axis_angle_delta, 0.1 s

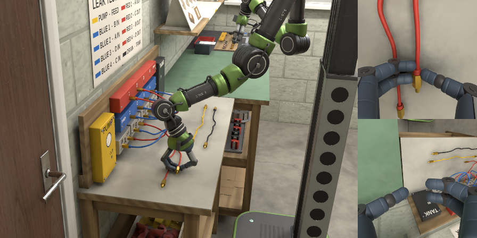R 329 -379 1145, 23 38 -90, -16 92 35, 25, tips 0 -22 130, 12 20 131, -12 20 130. L 439 452 862, 6 -1 -100, -100 2 -6, 7, tips 0 12 127, 12 -10 130, -12 -13 130. Base. Camera 191 1701 1614, 18 -90 -40, -98 -21 2

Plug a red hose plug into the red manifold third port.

right position: 0.0 0.0 0.0; rotation: 0.84 0.54 -0.04 0.1; gripper: 2.5; thumb: 0.0 0.0 0.0; index: 0.0 0.0 0.0; middle: 0.0 0.1 0.0
left position: 0.0 0.1 1.4; rotation: 0.35 -0.93 -0.09 0.1; gripper: 0.0; thumb: 0.0 -0.9 -0.6; index: 0.0 0.8 -0.4; middle: 0.0 0.9 -0.4
base: 0.0 0.0 0.0
